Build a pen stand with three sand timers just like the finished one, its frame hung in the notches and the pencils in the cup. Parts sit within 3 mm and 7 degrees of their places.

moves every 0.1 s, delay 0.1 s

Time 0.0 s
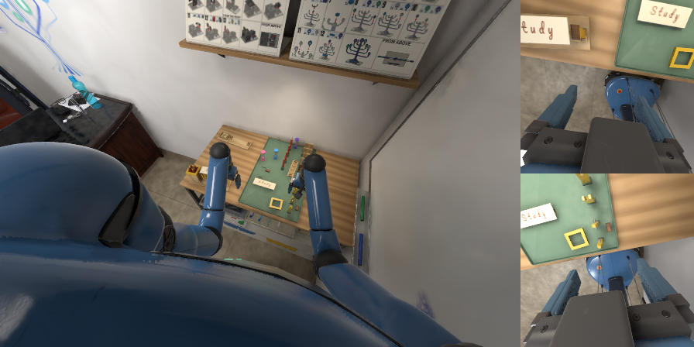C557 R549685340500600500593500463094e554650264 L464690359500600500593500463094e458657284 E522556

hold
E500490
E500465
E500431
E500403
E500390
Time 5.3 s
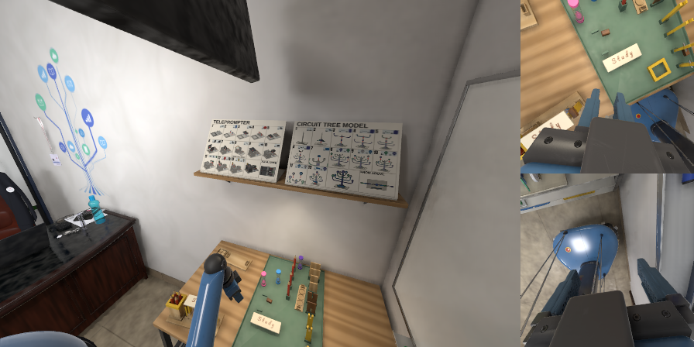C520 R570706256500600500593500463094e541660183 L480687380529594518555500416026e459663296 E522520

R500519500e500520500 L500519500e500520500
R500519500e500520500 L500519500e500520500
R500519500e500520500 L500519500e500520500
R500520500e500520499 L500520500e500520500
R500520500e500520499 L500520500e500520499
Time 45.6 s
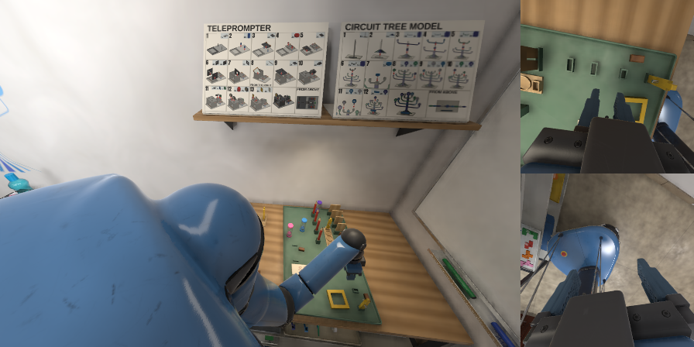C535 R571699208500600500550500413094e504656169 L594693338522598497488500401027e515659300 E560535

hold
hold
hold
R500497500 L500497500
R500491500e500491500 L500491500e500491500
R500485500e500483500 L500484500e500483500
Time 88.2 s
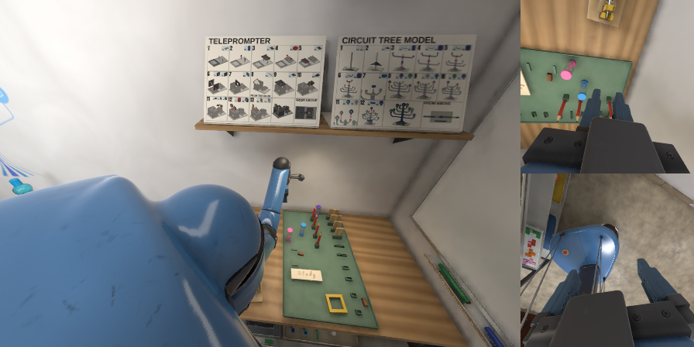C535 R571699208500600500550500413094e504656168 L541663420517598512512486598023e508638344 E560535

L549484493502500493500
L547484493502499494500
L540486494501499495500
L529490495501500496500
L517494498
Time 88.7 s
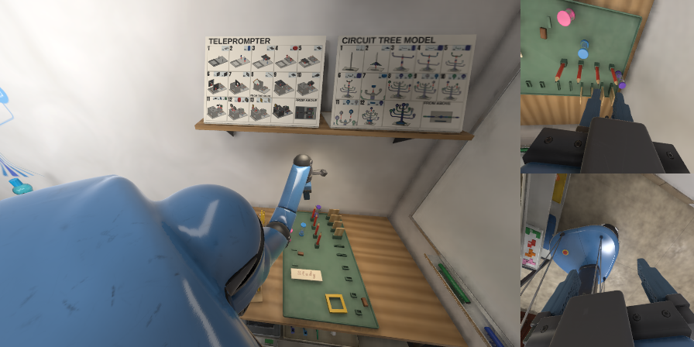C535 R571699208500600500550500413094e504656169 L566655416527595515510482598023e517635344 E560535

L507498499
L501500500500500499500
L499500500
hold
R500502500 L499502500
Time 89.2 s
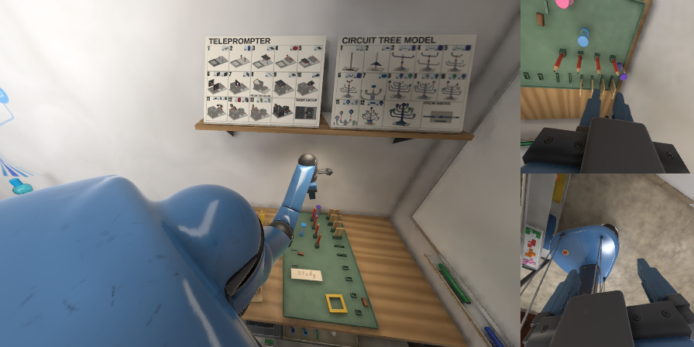C535 R571699208500600500550500413094e504656168 L568654416528595515510482598023e518634344 E560535

R500508500e500508500 L500508500e500508500
R500515499e500517500 L500515500e501516500
R500522500e499521500 L500522500e500522500
R500526500e499520499 L500526500e499523498
R500523500e499520499 L500524500e500522499
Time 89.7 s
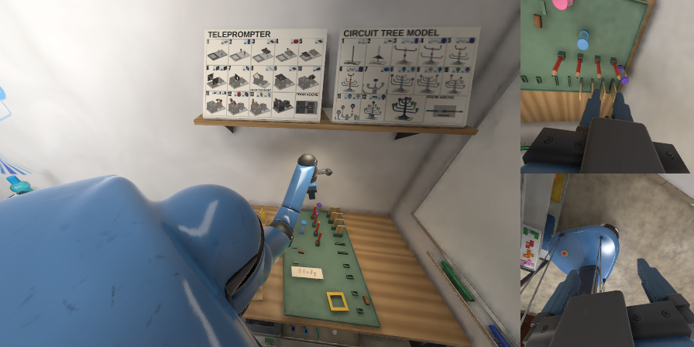C535 R571700208500600500550500413094e503656168 L568656416528595515510482598023e518635343 E560535

R500520500e500520500 L500519500e500520500
R500519500e500520500 L500518500e500519500
R500519500e500520500 L500519500e500520500
R500519500e500520500 L500519500e500520500
R500515500e501520501 L500514500e501518501
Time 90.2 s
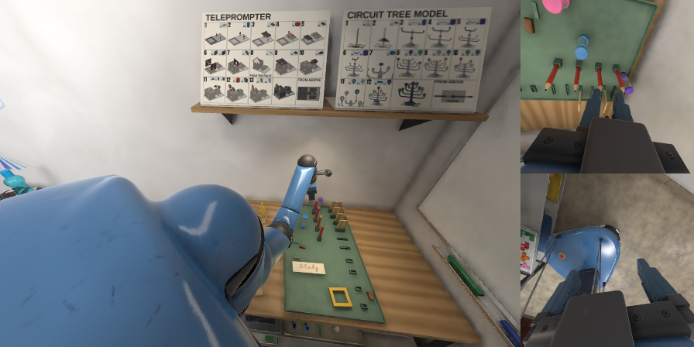C535 R571700208500600500550500413094e503656168 L568656416528595515510482598023e518635344 E560535

R500507500e501515501 L500506500e501511502
hold
hold
hold
hold
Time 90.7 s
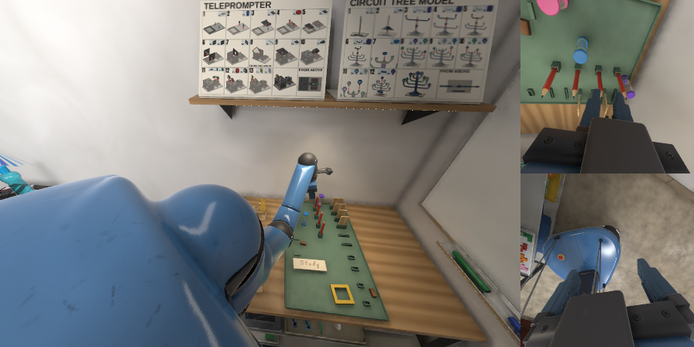C535 R571698208500600500550500413094e504656169 L568654416528595515510481598023e518634344 E560535

B501499500
B504497500
B510493500
B518487500
B525481500
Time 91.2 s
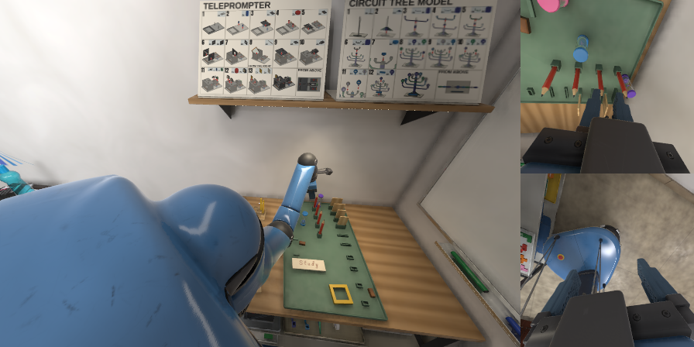C535 R572698208500600500550500413094e507656168 L569654416529595515509482598023e521634344 E560535

L504501499 B531476500
B534474500
B535473500
B534474500
B531477500
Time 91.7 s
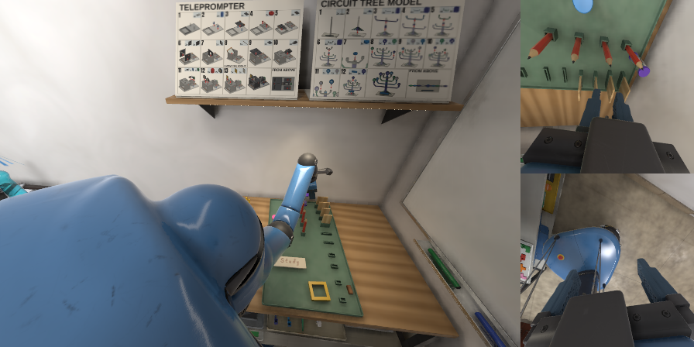C535 R571699208500600500550500413094e506656168 L568654416528595515510482598023e520634344 E560535

B525481500
B518486500
B511492500
hold
hold
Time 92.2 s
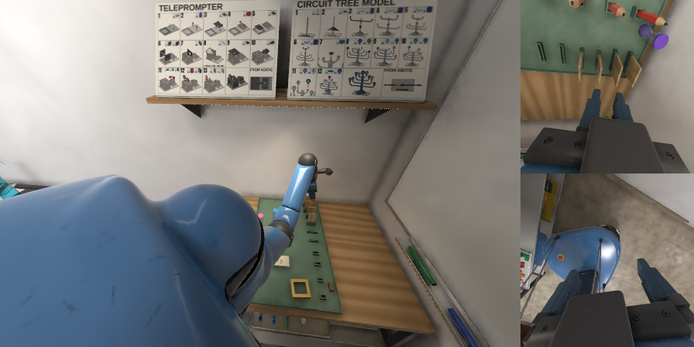C535 R571699208499600500550500413094e503656169 L568654416528595515510482598023e517634344 E560535

R498499500
hold
hold
L502509498497500502500
L501518497493500505500
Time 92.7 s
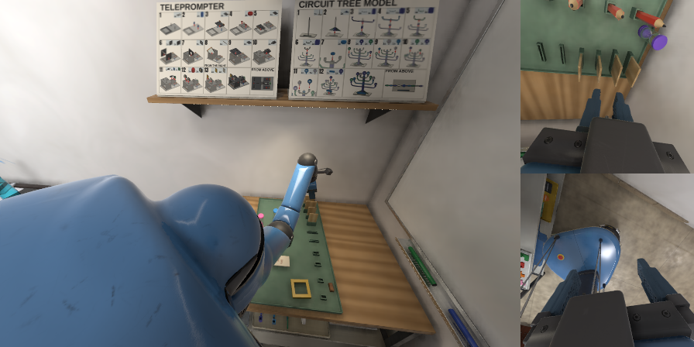C535 R571699208500600500550500413094e504656169 L568655416528595515510482598023e518634344 E560535

L500524497490500506500
L501527497490500506500
L501524497492500505500
L501517498496500503500
L500509499498500502500
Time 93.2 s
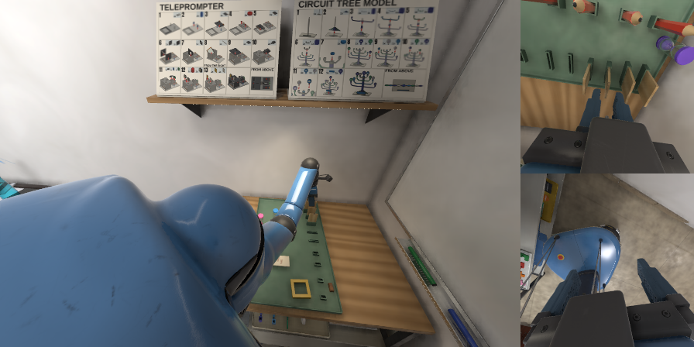C535 R571699208500600500550500413094e504656168 L569668414518598499511499599023e521629347 E560535

hold
hold
hold
L500500500
hold
L499500500
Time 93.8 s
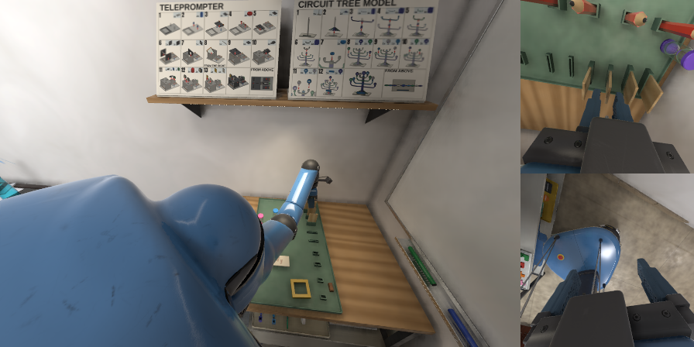C535 R571699208500600500550500413094e504656169 L569669414517599498511500599023e521629347 E560535

hold
hold
hold
L498507502
L496515503501500499500
L497516502
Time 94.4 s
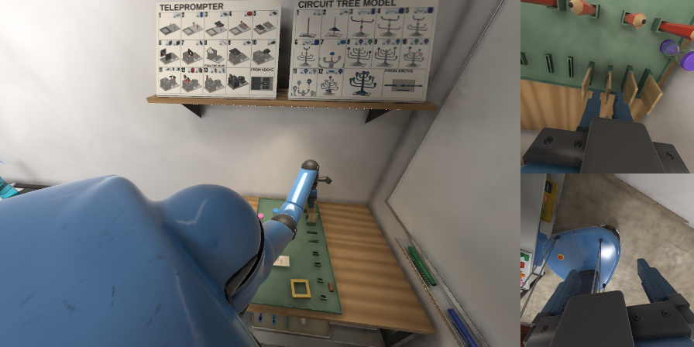C535 R571699208500600500550500413094e504656169 L568672415517599498511500599023e520630347 E560535

L498513501
L500507500
L500502500
L500500500
L500500500500500500477
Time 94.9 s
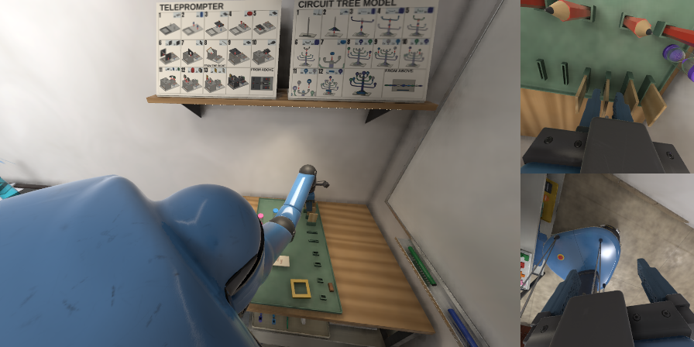C535 R571699208500600500550500413094e504656169 L568676415518598499511499599023e520631346 E560535

hold
L500499500
hold
hold
hold
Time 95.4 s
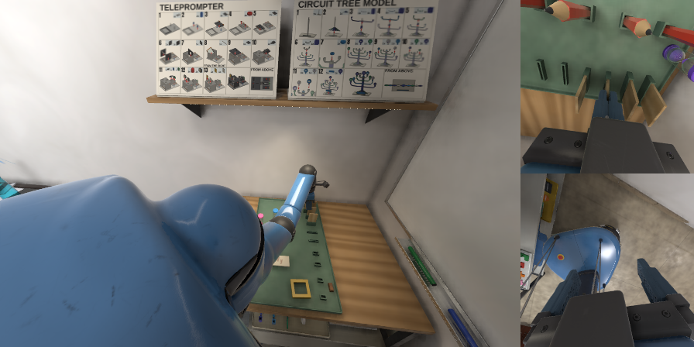C535 R571699208500600500550500413094e504656169 L568676415518598499511500599004e520631346 E560535

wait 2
L500493500
L500485500
L500478500
L498474500501500500500
L492466502505498497500
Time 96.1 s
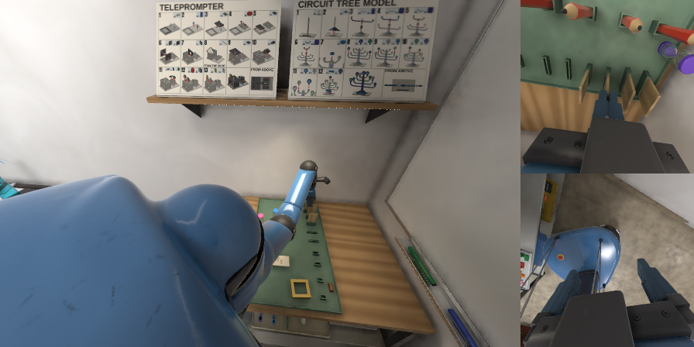C535 R571699208500600500550500413094e504656169 L567668415518598499511499599004e520630347 E560535

L484461505509495494500
L479461505511494493500
L478465505512494493500
L478474506512494493500
L477482507512493493500
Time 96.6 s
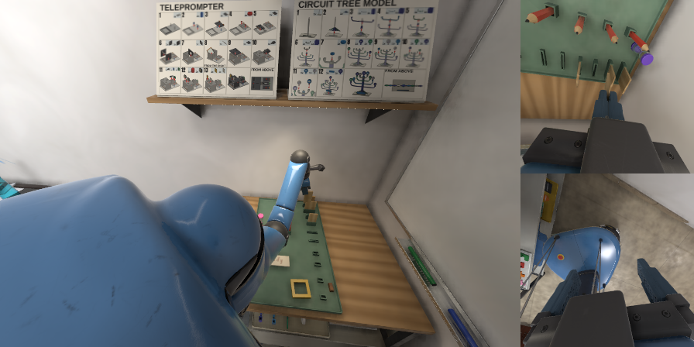C535 R571699208500600500550500413094e504656169 L557648418529593522499477597004e513637344 E560535

L473485507512492493500
L467485507511491494500
L462485507509490495500
L459486507506489496500
L454492507502488498500
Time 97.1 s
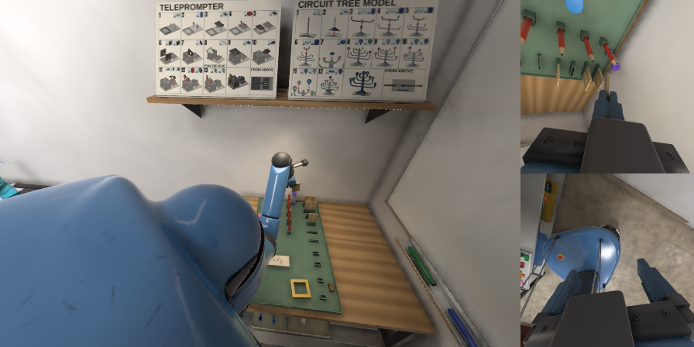C535 R571699208500600500550500413094e504656169 L538640422533584544478461590004e502645339 E560535

L450498507500487499500
L447500507500486499500
L446499507500486498500
L446500507499486498500
L446500507499486499500
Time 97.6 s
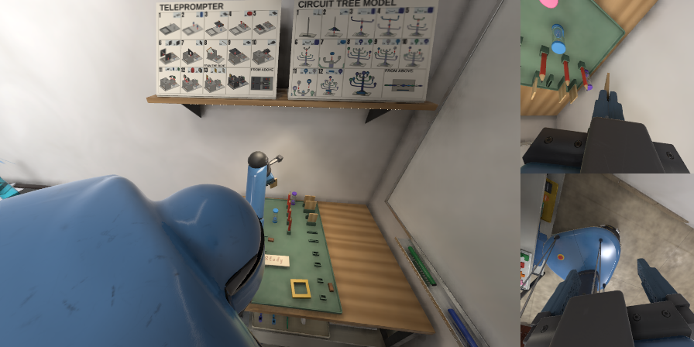C535 R571699208500600500550500413094e504656169 L509640426523583551455463581004e491647339 E560535

L446499507500486499500
L446499506500486499500
L446500506499486499500
L446500506498486499500
L446500506497486498500
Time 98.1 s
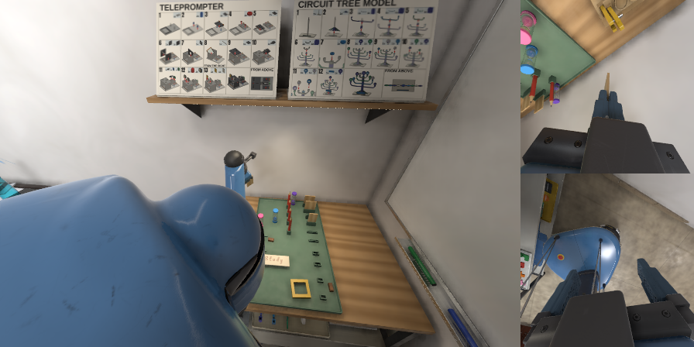C535 R571699208500600500550500413094e504656169 L479640430511584554434466567004e479645340 E560535

L446499506496485498500
L446500505495485498500
L446500505495486498500
L446500504494486497500
L447500504493486497500
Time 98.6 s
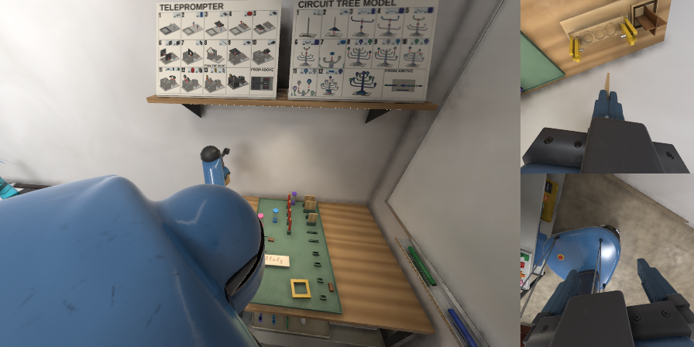C535 R571699208500600500550500413094e504656169 L449640433502588547417475549004e467638346 E560535

L450502503492487497500
L453504503491487496500
L455508502489487495500
L457513502489488495500
L459517502489489495500
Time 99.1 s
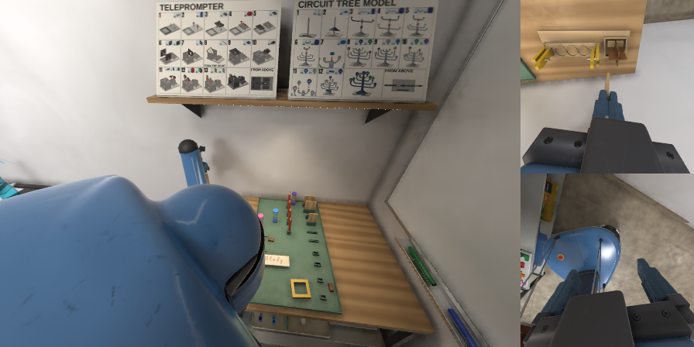C535 R571699208500600500550500413094e504656169 L423644434500596529405491531004e453624353 E560535

L463519502489490495500
L474518501492493497500
L485516500496496498500
L494509500
L499503500500499500500
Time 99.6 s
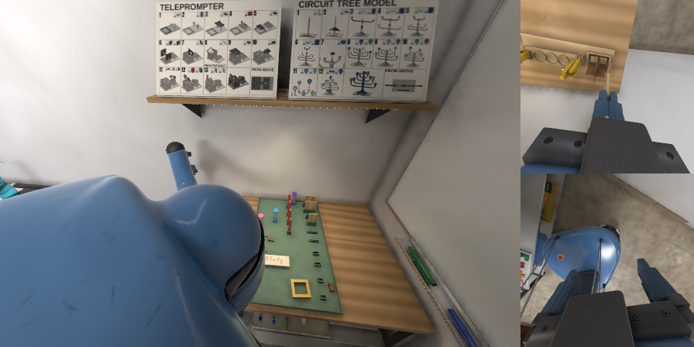C535 R571699208500600500550500413094e504656169 L411653435504598517402500520004e446612356 E560535

L501500500
hold
hold
hold
L500509501
L500520501
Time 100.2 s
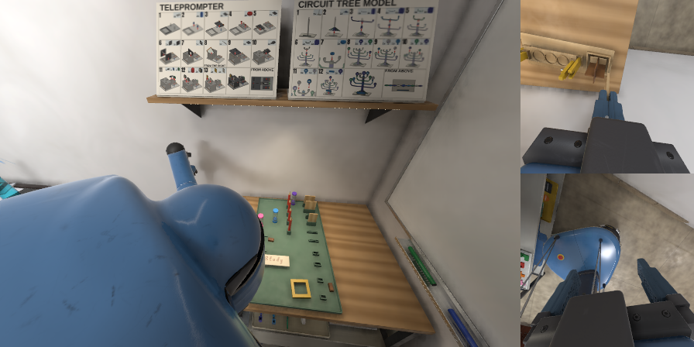C535 R571699208500600500550500413094e504656169 L411653435504598517402500520004e446612356 E560535

L501528500
L500531500
L500528500
L500520500
L501512500
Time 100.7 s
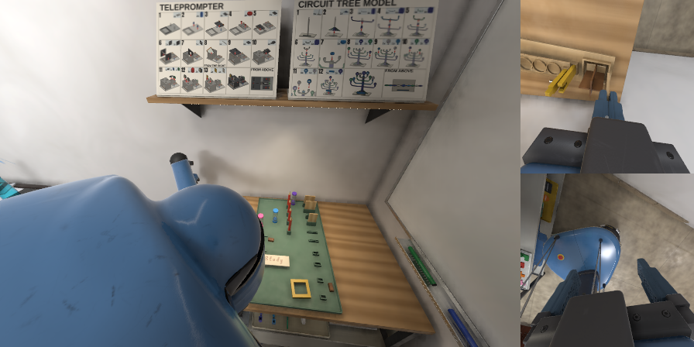C535 R571699208500600500550500413094e504656168 L411668435504598517402500520004e447615355 E560535

L503506499
L503503499
L502502499
L501503500
L501506500499500500500
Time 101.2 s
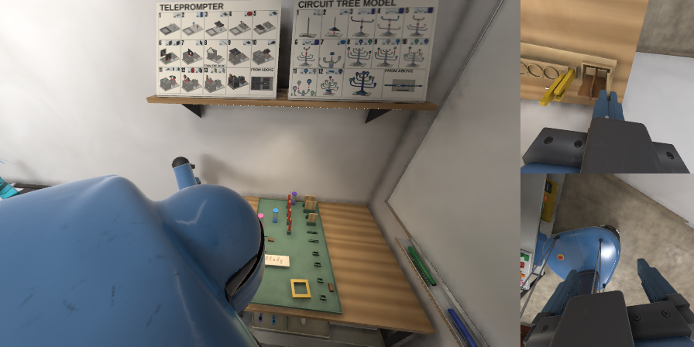C535 R571699208500600500550500413094e504656169 L412671435503598517402500520004e448617354 E560535

L500506500
L500505500
L500505500
L500504500
L500502500
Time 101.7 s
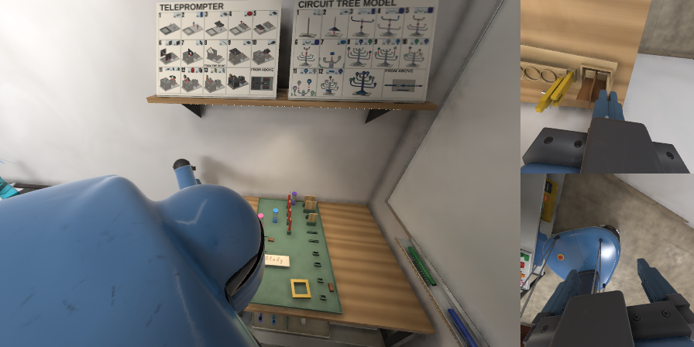C535 R571699208500600500550500413094e504656169 L412674435503599516402500520004e448616355 E560535

hold
hold
L500501500500500500515
L500501500500500500509
hold
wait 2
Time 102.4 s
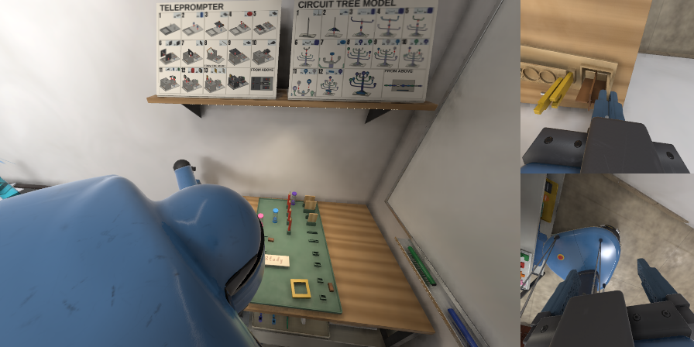C535 R571699208500600500550500413094e504656169 L412675435504599517402500520013e448616355 E560535

L500499500
L500493500
L500484499
L506476499501502501500
L517473497501505502500
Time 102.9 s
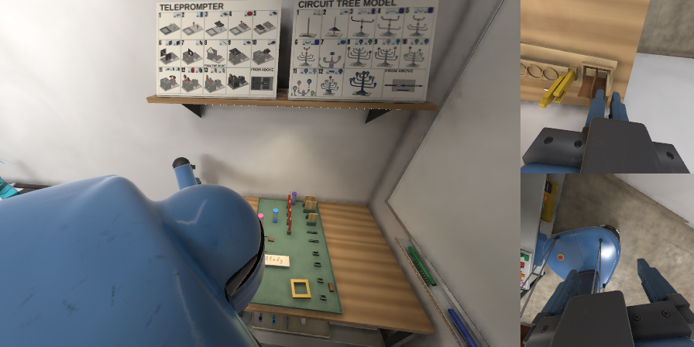C535 R571699208500600500550500413094e504656169 L414667435503598518402499522013e449618354 E560535

L530475495502508503510
L539478493503510504500
L545485492503511504500
L549492492503512505500
L552497492503513505500
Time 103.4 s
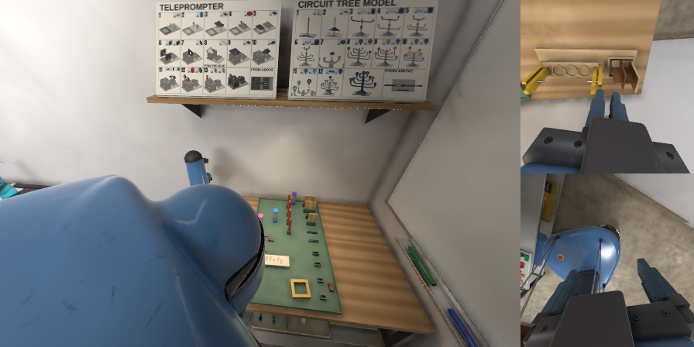C535 R571699208500600500550500413094e504656169 L434659431499597523408490538023e461633349 E560535

L553499492504513505500
L553499492505513505500
L553498491505513505500
L553497491504513505500
L553497492504512505500
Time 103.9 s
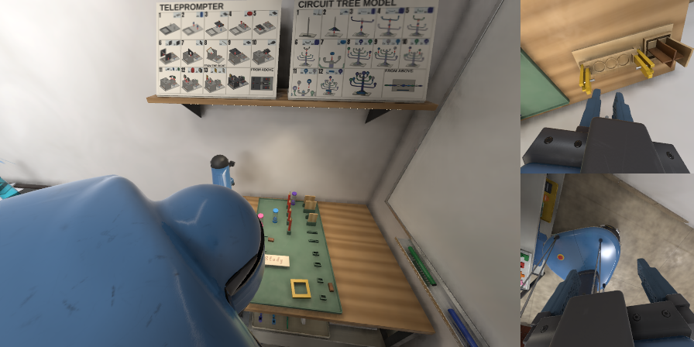C535 R571699208500600500550500413094e504656169 L466657426495594533423475559023e477645341 E560535

L553498492505512505500
L553498492505512505500
L553498492503512504500
L553497491502512504500
L553498491502512504500
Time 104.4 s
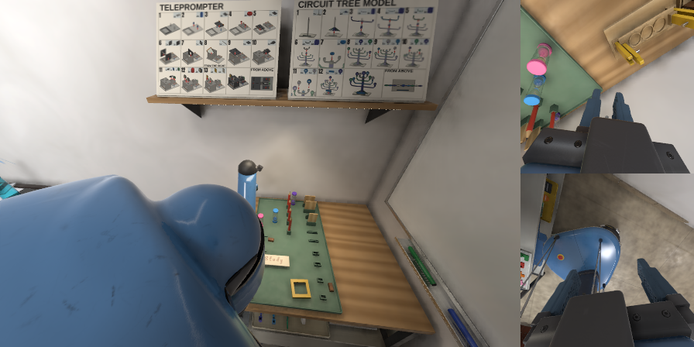C535 R571699208500600500550500413094e504656169 L492656422495591540439465572023e490650334 E560535

L553498491502511503500
L552497491501511503500
L552497490500512504500
L553498490499512505500
L553498490498511505500
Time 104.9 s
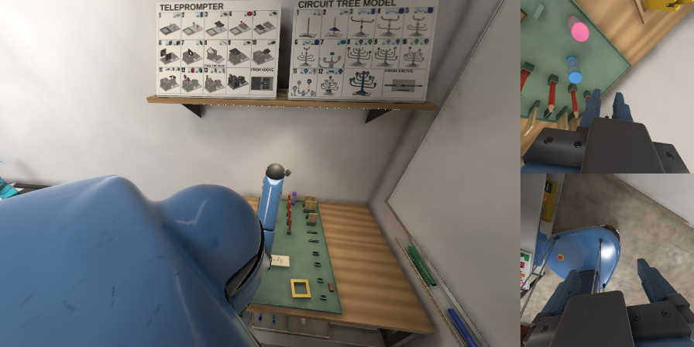C535 R571699208500600500550500413094e504656169 L522655416497591542460460582023e503650331 E560535

L552498490498511505500
L552498490499511505500
L551501490498511505500
L548507490496511506500
L546511491495510507500
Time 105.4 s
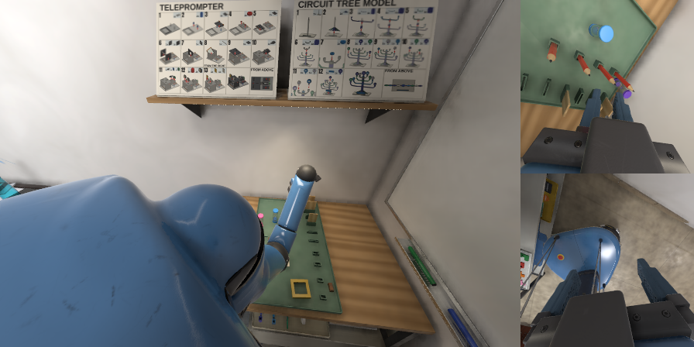C535 R571699208500600500550500413094e504656169 L550656411496592539482461590023e517646332 E560535

L545514490493510508500
L542515490491510510500
L535515491490509511500
L527514492489507510500
L520513493488505510500
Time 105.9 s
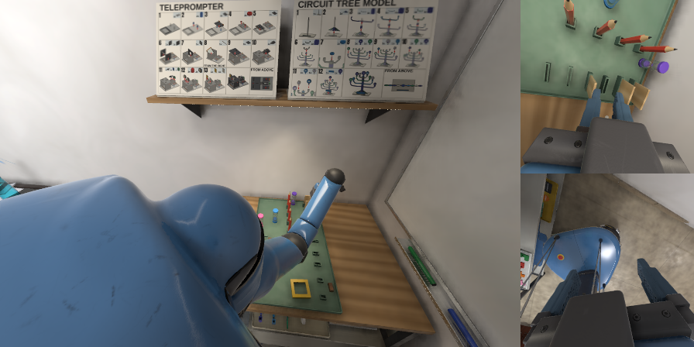C535 R571699208500600500550500413094e504656169 L570664406483595524504476597023e531635335 E560535

L514511494488504510500
L508510495488503510500
L504508496489502508500
L502505497492501506500
L500502498495500504500
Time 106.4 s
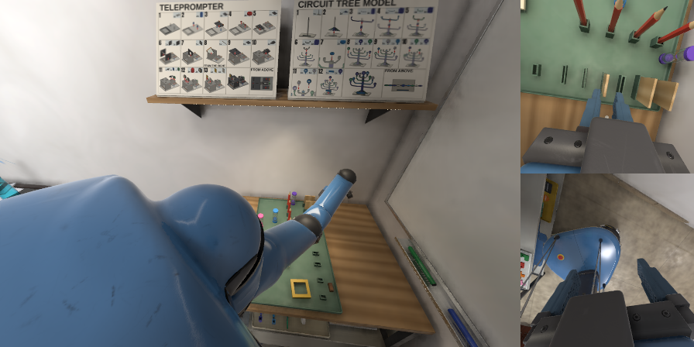C535 R571699208500600500550500413094e504656169 L575669403467594506511498599023e540619341 E560535

hold
hold
L500500500
hold
L500504500
L500512500
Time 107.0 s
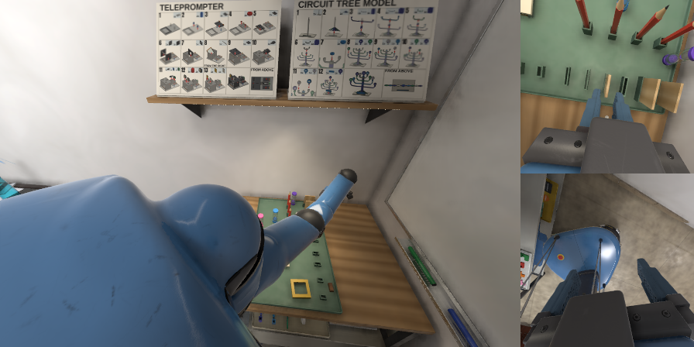C535 R571699208500600500550500413094e504656169 L575670403466594504511500599023e541617342 E560535

L500516500
L500514500
L500509500
L500504500
hold
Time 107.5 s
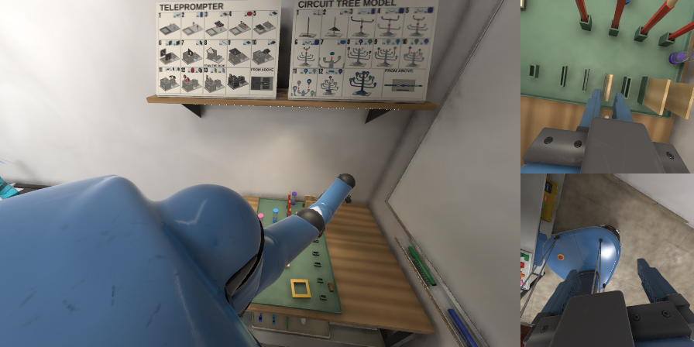C535 R571699208500600500550500413094e504656169 L575676403466594504511500599023e541617342 E560535

hold
L499500500500500500477
hold
hold
hold
hold
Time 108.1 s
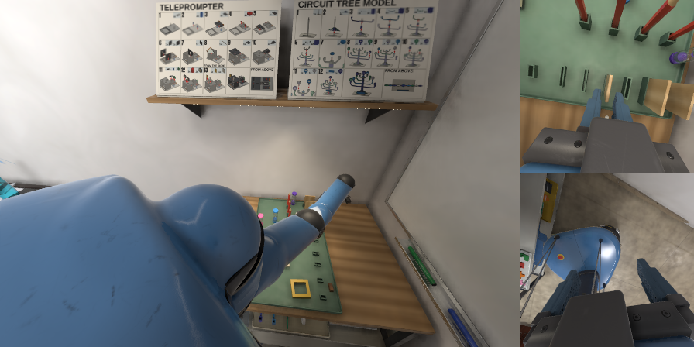C535 R571699208500600500550500413094e504656169 L575676403466594504511500599008e541617342 E560535

hold
hold
hold
L500491500
L500482500
L500478500
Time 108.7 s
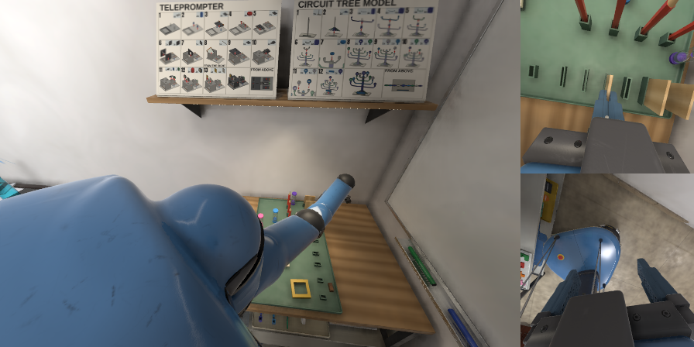C535 R571699208500600500550500413094e504656168 L575673403466594504511500599004e541618342 E560535

L500479500501500499500
L500484502505501496500
L499490504509501493500
L498492505512501492500
L496490506513502491500
